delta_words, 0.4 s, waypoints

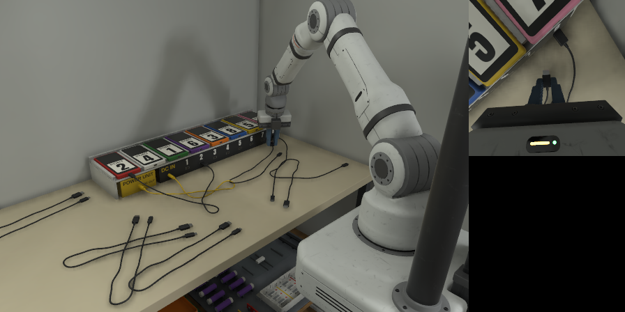R 137 564 1314, -2 99 17, 99 0 12, 15. Base. Camera 600, 0 43 90, 100 0 0

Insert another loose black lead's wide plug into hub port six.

R right 3 down 1 away 9 ccw 17 close 15
